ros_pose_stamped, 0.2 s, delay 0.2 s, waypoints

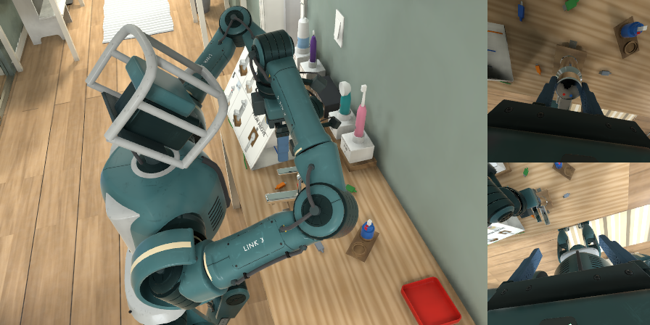R 288 10 442, 0 0 -100, 0 -100 0, 110. L 394 144 174, 0 0 -100, 6 -100 0, 44. Base. Camera 163 -657 1062, 5 70 -71, 98 -16 -9
right_pose: {position: {x: 0.2876, y: 0.0097, z: 0.4417}, orientation: {x: -1.000, y: 0.000, z: 0.000, w: 0.000}}
right_gripper: {position: 0.1100}
left_pose: {position: {x: 0.3935, y: 0.1435, z: 0.1741}, orientation: {x: 1.000, y: 0.028, z: 0.002, w: 0.000}}
left_gripper: {position: 0.0441}
base: {forward: 0.0000, left: 0.0000, turn_left: 0.000}

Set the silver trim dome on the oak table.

right_pose: {position: {x: 0.2878, y: 0.0096, z: 0.4405}, orientation: {x: -1.000, y: 0.000, z: 0.000, w: 0.000}}
left_pose: {position: {x: 0.3935, y: 0.1435, z: 0.1801}, orientation: {x: 1.000, y: 0.024, z: 0.001, w: 0.000}}
left_gripper: {position: 0.0341}
base: {forward: -0.0002, left: -0.0001, turn_left: 0.000}
